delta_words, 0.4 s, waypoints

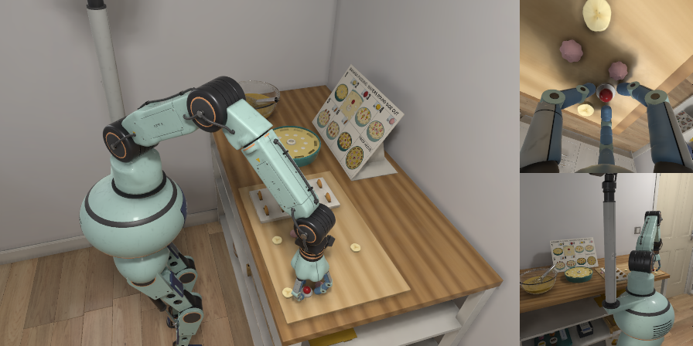R 124 887 590, 1 100 0, 33 -1 -94, 37, tips 0 -27 147, 23 13 147, -23 13 147. Base. Camera 921, 0 63 77, 100 0 0

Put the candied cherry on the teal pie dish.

R right 1 close 14t500509500i492496500m508495500 B500500500
